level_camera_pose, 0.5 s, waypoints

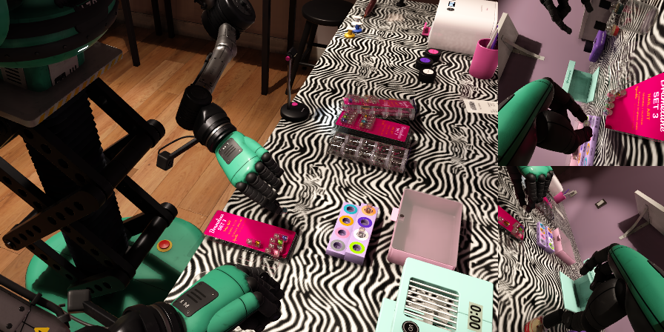R 10 499 292, 56 82 11, 54 -47 70, 40, tips 15 9 125, 15 84 126, 6 43 74, -10 40 66, -22 40 60. L 41 554 535, 68 71 -18, -18 40 90, 0, tips 15 -36 124, 16 -58 125, 7 -44 67, -10 -42 59, -21 -40 54. Camera 614, 0 66 75, 100 0 0
R502625323556582511554453570040t500500500i500500500m500500500r500500500l500500500 L510638384568571482482540590000t500500500i500500500m500500500r500500500l500500500

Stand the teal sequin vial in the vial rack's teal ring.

R502625323556582511554453570039t500499500l500500499 L523637387553583482438552559000t500497499i500503499r500500499
